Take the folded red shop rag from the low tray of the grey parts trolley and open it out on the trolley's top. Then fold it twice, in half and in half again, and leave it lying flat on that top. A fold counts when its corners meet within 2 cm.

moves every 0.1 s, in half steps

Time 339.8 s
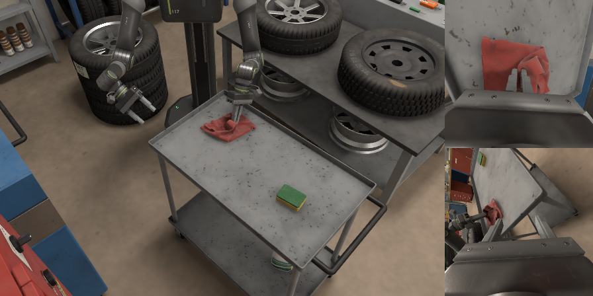C549 R420781536571562466430568478070e379770625 L509797544478587455427455449007e533782633

L507512509
L507514511
L507512509502502500500
L505510508502502498517
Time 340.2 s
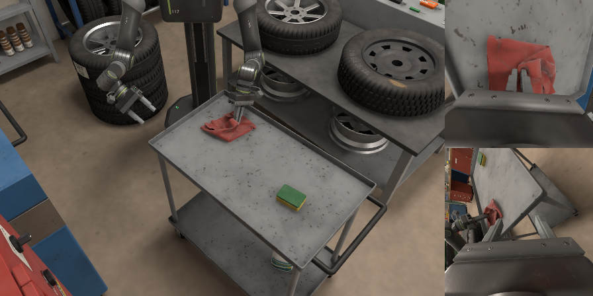C549 R420781536571562466430568478070e379770625 L511800546478587456426456449007e535783635

L502504504
hold
L500498502
hold
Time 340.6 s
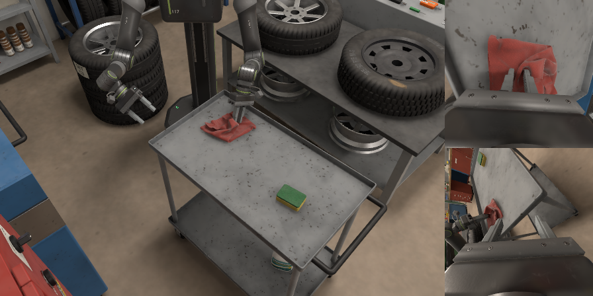C549 R420781536571562466430568478070e379770625 L511801546479587456426456449025e535783636

hold
hold
L500496502
hold
L500494502
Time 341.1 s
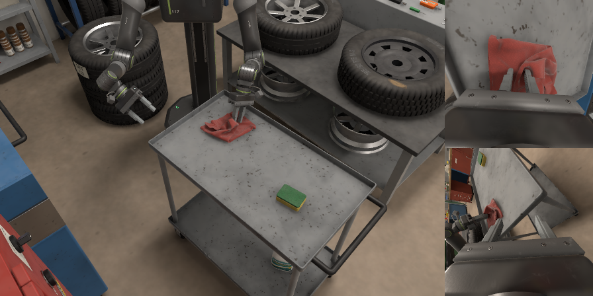C549 R420781536571562466430568478070e379770625 L511801546479587456426456449024e535783636

hold
L500496502
L500494502
L503486506
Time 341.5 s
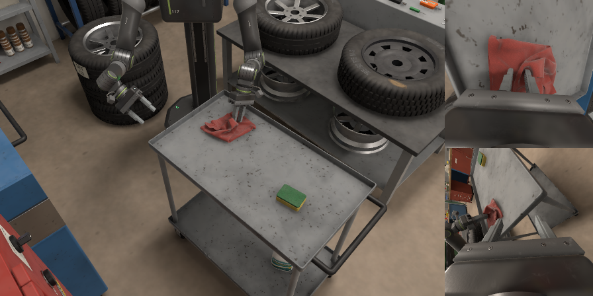C549 R420781536571562466430568478070e379770625 L511800546479587456426456449024e535783635

L503478512500500500505
L504466516502496500500
L502458514506492501525
L492460501512484501500
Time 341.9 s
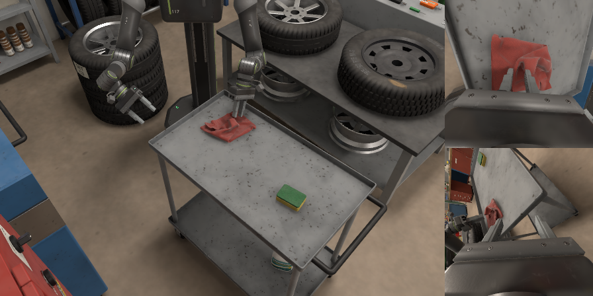C549 R420781536571562466430568478070e379770625 L512794548479588457427457447024e536782633

L481464490520476498540
L474466487522472498533
L475466489520472500530
L481470492518478500500
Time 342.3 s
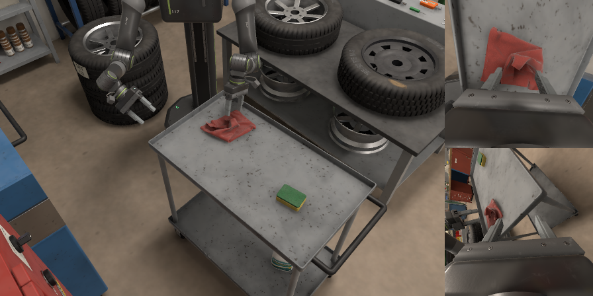C549 R419781536571562466430568478070e379770625 L507785546488594468440467427079e527776621

L485476494514484498500
L492486499508490499500
hold
hold
